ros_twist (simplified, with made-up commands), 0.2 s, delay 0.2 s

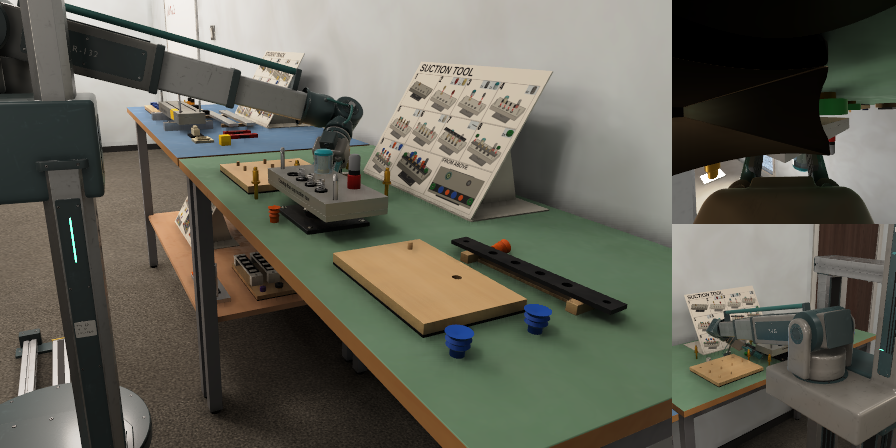R -165 -583 820, -66 51 -54, -61 -79 -1, 26. Base. Camera -1190 -216 1109, 88 -35 -32, -37 -93 2

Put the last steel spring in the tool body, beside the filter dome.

twist: {linear: {x: 0.000, y: 0.000, z: 0.000}, angular: {x: 0.00, y: 0.00, z: 0.00}}
gripper: {position: 0.009}
cmd_vel: {linear: {x: 0.000, y: 0.000}, angular: {z: 0.00}}
